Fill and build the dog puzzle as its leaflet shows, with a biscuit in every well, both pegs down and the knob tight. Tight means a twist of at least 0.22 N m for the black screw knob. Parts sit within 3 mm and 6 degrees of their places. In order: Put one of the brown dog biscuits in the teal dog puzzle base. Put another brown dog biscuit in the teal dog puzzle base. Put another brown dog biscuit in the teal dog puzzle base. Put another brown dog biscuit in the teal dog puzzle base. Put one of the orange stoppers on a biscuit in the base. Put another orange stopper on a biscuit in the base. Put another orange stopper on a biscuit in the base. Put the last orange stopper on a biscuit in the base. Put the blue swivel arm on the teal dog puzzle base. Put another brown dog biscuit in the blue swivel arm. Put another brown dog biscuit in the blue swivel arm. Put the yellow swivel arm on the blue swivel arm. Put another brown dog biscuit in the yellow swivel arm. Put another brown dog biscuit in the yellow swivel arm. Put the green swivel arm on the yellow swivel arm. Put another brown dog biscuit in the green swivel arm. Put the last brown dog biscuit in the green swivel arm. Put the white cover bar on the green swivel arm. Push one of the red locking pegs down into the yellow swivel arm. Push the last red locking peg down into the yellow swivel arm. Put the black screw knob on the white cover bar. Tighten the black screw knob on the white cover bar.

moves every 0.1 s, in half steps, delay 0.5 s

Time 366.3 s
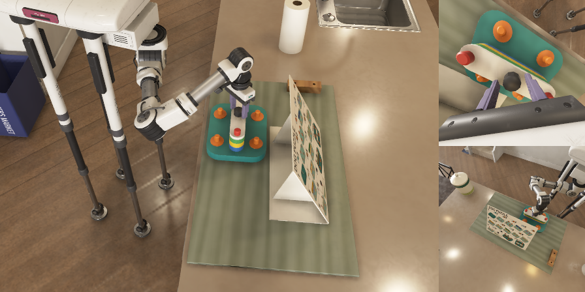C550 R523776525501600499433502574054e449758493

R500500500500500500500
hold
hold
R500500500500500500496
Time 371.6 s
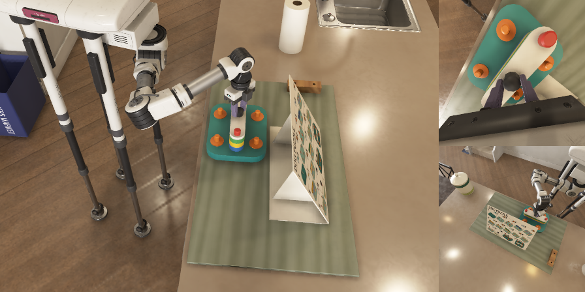C550 R523776524500600498575501566035e443745493

R502500501501578498500
R502500501501580498500
R500500500501580498500
R500500500500560500500
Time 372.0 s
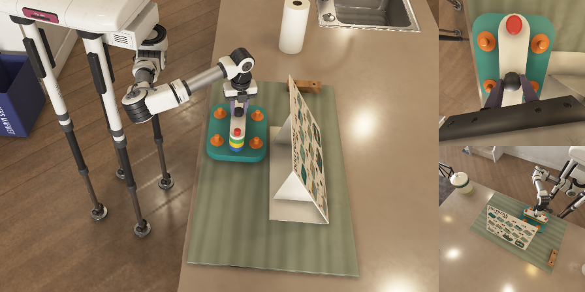C550 R523776524500600499599501512035e441739494

R500500500500528500500
hold
hold
R500500500500500500519
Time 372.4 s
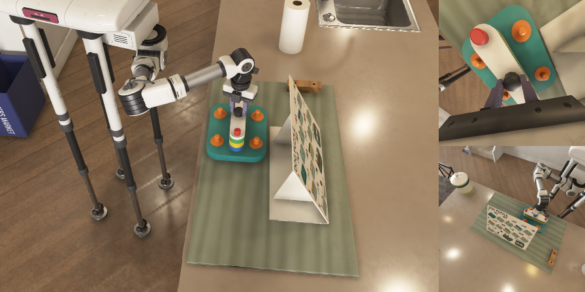C550 R523776524499600500589500454035e439733496

hold
hold
hold
hold
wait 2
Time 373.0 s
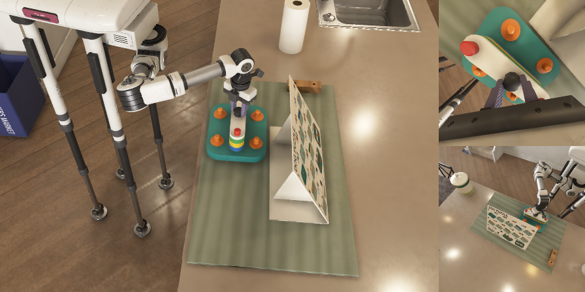C550 R523776525500600500578500437035e438730497

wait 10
R500500500500486500500
R500500500500462500500
R500500500500444500500
R500500500500438500500
R500500500500438500500
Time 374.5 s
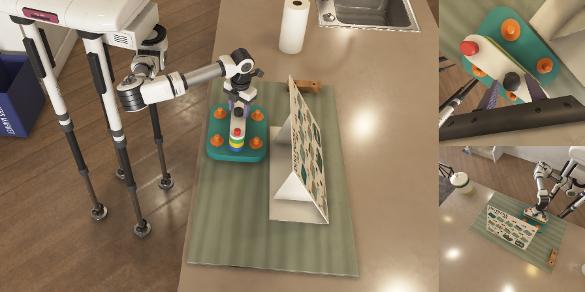C550 R523776525500600500578500437054e438730497

R500500500499440502500
R500500500499440502500
R500500500500440500500
R500500500500440500500
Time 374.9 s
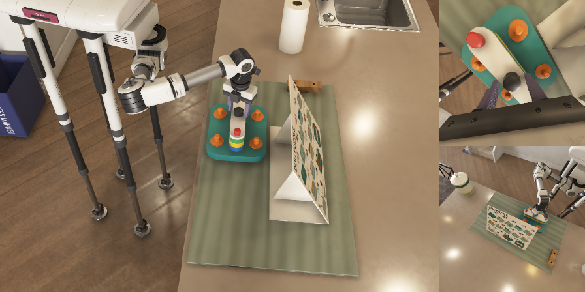C550 R523776524500600500591500458054e439732496

R500500500500438500500
R500500500500438500500
R499502502500440500500
R499500502498440499500
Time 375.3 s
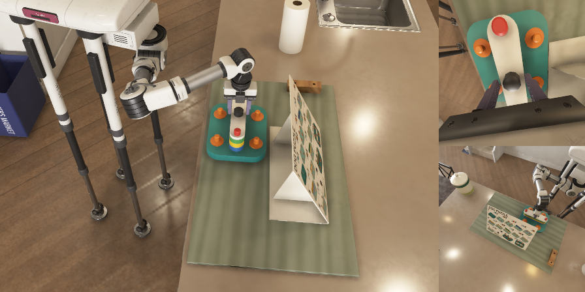C550 R523776524499600499600501504054e440736495

R500500500498440499500
R501500498499440502500
R500500500499438502500
R500500500500438500500
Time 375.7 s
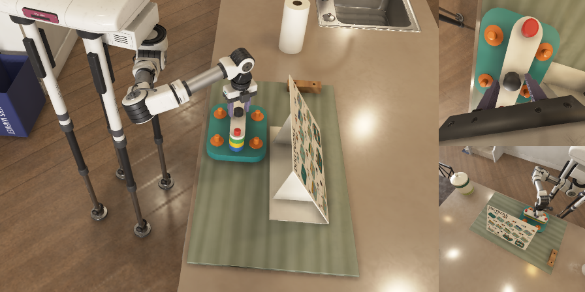C550 R523776524500600499588501548054e442740494

R500500500500440500500
R500500500500440500500
R502500501500440500500
R502500501500440500500
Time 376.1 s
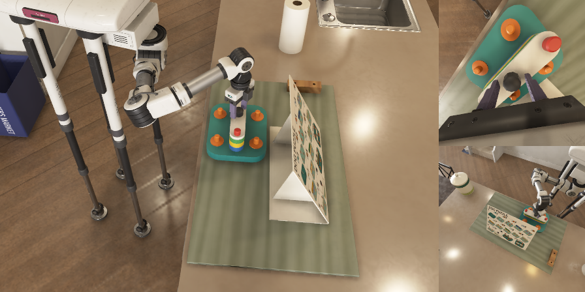C550 R523776524500600498557501582054e443744494

R500500500499438502500
R500500500499438502500
R500500500500440500500
R500500500500440500500
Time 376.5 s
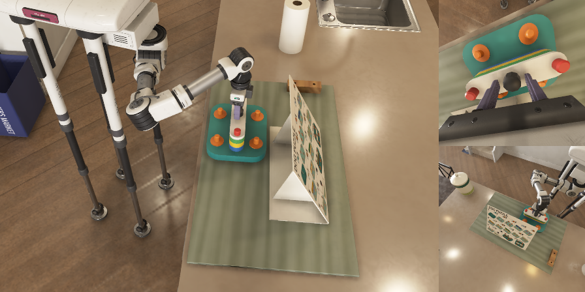C550 R523776524501600498514502599054e444747493

R500500500500440500500
R501502498500438500500
R501500498500452500500
R500500500500478500500
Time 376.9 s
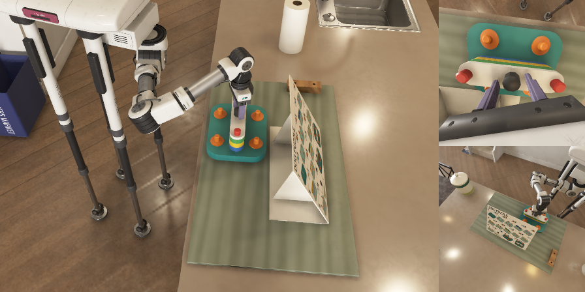C550 R523776525501600498468502595054e446750493

hold
hold
hold
hold
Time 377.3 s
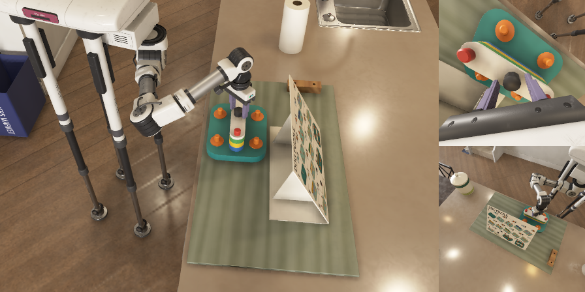C550 R523776524502600499429502570054e446753493

hold
hold
R500500500500500500496
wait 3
R500500500500500500496
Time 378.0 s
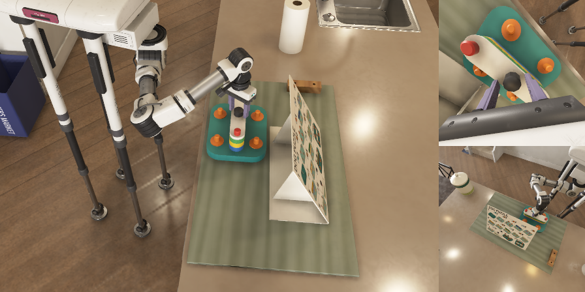C550 R523776525502600499422502563054e446754493

hold
R500500500500500500496
hold
R500500500500500500496
hold
R500500500500500500496
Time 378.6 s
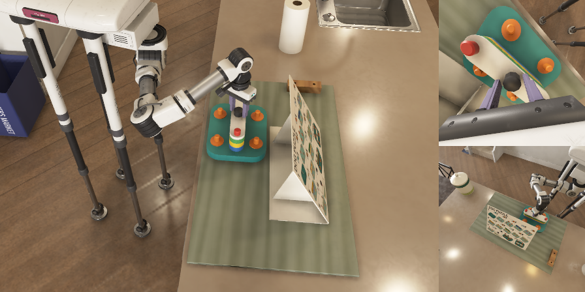C550 R523776525502600499422502563046e446754493

hold
R500500500500500500496
hold
hold
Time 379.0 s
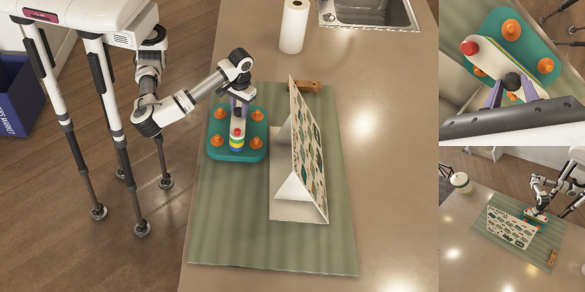C550 R523776525502600499422502563038e446754493

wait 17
R500500500500514500500
R500500500500540500500
R500500500500558500500
R500500500500548500500
R500500500500522500500
hold
